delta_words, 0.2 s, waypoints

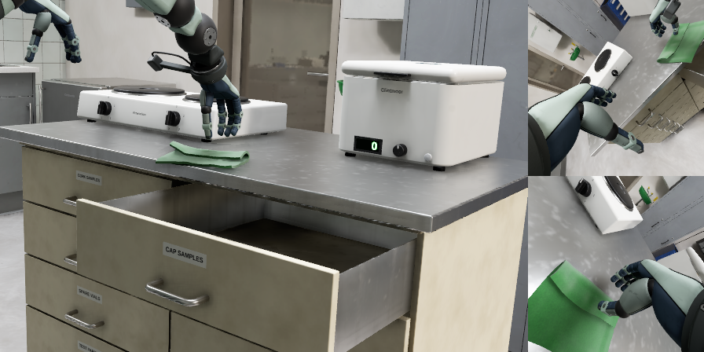R -81 172 1240, 0 100 0, 45 0 90, 39, tips 12 14 104, 17 65 105, 3 65 105, -10 66 103. L -382 50 1245, 0 100 0, -61 0 -79, 81, tips 13 10 103, 18 -89 104, 3 -89 105, -11 -90 102. Camera 388, 1 20 98, 100 -5 0

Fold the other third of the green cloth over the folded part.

R up 5 tipaway 0 open 1t500500500i500500500m500500500r500500500 L right 0 tipaway 0
